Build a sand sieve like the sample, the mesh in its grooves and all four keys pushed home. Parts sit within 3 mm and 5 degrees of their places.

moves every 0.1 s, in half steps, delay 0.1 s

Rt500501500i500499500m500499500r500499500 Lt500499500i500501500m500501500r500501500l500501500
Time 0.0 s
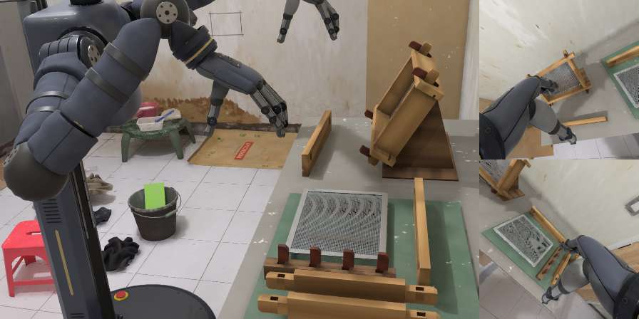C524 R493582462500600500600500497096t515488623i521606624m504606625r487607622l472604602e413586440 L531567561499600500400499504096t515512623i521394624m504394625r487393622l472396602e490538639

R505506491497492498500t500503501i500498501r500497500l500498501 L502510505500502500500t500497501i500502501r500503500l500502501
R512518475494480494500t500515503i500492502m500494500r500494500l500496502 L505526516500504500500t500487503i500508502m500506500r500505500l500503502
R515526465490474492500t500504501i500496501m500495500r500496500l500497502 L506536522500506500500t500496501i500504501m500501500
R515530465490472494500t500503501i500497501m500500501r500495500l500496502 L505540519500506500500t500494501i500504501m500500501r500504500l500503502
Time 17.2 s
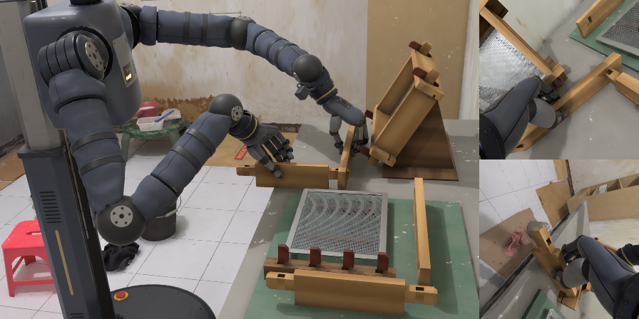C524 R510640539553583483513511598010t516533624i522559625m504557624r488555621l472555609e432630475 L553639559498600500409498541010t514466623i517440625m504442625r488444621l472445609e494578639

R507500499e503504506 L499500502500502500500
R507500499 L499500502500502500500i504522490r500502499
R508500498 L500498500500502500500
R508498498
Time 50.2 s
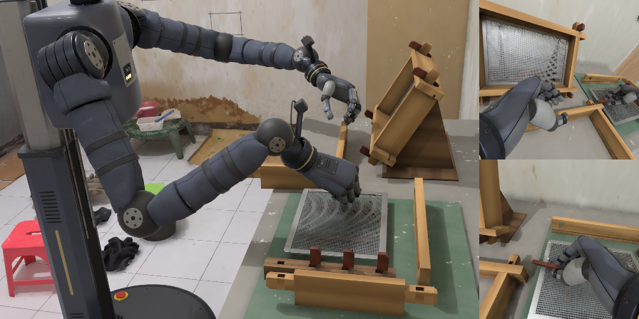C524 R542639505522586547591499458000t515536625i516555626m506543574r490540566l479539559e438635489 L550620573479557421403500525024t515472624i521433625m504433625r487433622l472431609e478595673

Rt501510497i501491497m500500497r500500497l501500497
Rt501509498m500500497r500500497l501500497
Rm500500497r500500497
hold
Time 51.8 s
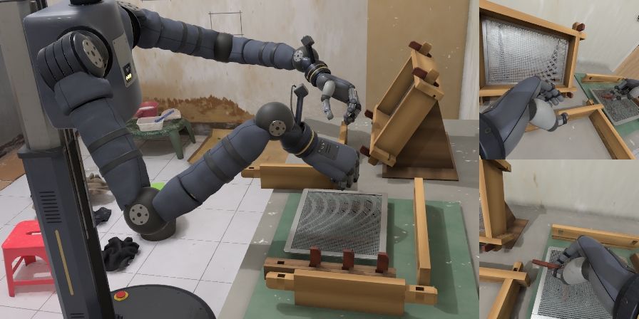C524 R542631505522586547591499458000t515537625i516555626m507545564r490541558l479541553e442633488 L550620573479557421403500525024t515472624i521433625m504433625r487433622l472431609e478595673

R500496504493492496500
R498492508484486491500
R500490509481484489500
R501490507479482488500
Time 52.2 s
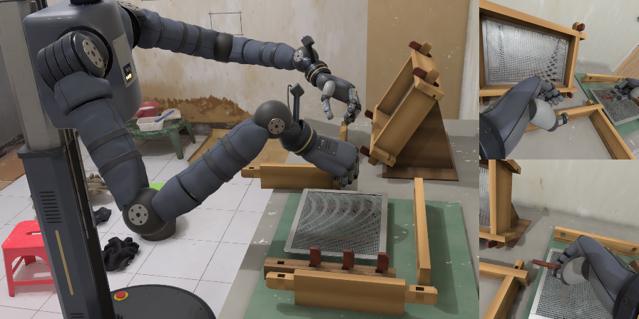C524 R542630506523589540594491466000t515537625i516555626m507545564r490541558l479541553e441632486 L550620573479557421403500525024t515472624i521433625m504433625r487433622l472431609e478595673

R502490508479482488500
R502492508481482489500
R500492509481484489500
R499490511481484489500
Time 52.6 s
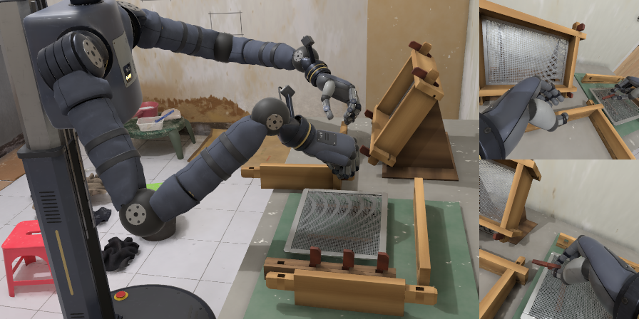C524 R543628507525592531596480479000t515537625i516555626m507545564r490541558l479541553e441631484 L550620573479557421403500525024t515472624i521433625m504433625r487433622l472431609e478595673

R500490509481482489500
R501490510481482489500
R501490510481484489500
R500490509479484488500
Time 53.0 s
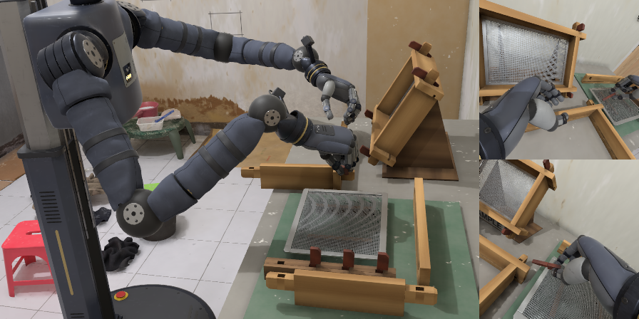C524 R543626509530593521595471495000t515537625i516555626m507545564r490541558l479541553e440630481 L550620573479557421403500525024t515472624i521433625m504433625r487433622l472431609e478595673

R501492507479482488500
R500494509481482489500
R500492509481484489500
R500492509481484489500
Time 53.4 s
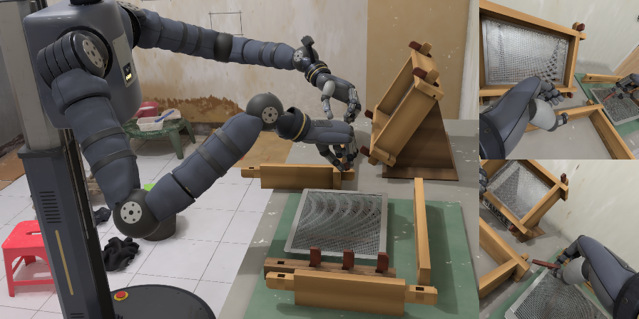C524 R543624510536593511592463513000t515537625i516555626m507545564r490541558l479541553e439628478 L550620573479557421403500525024t515472624i521433625m504433625r487433622l472431609e478595673

R500492509481482489500
R498492508481482489500
R498492508481482489500
R500492509481484489500
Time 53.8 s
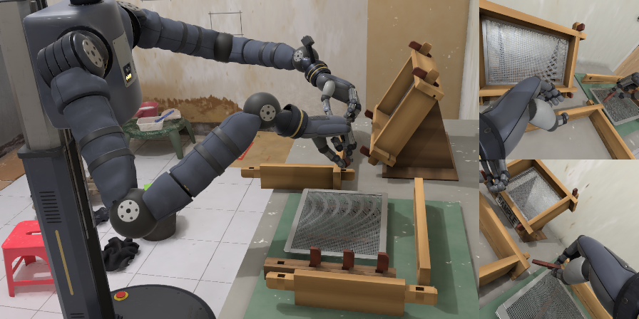C524 R543623512543590502586459530000t515537625i516555626m507545564r490541558l479541553e439626475 L550620573479557421403500525024t515472624i521433625m504433625r487433622l472431609e478595673

R500494509481484489500
R500494509479482488500
R500494509479482488500
R500492509481484489500
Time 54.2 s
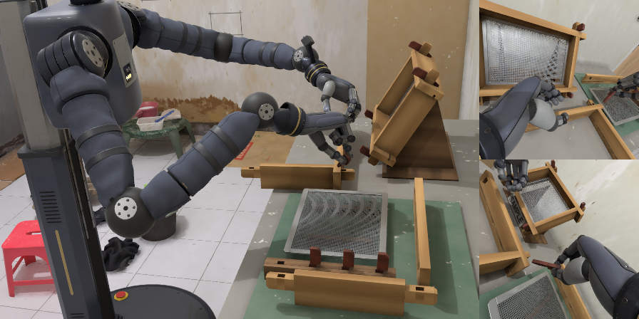C524 R544621514550586494577458547000t515537625i516555626m507545564r490541558l479541553e438624471 L550620573479557421403500525024t515472624i521433625m504433625r487433622l472431609e478595673

R500492509481484489500
R500492509481482489500
R500494509481482489500
R500494509481482489500
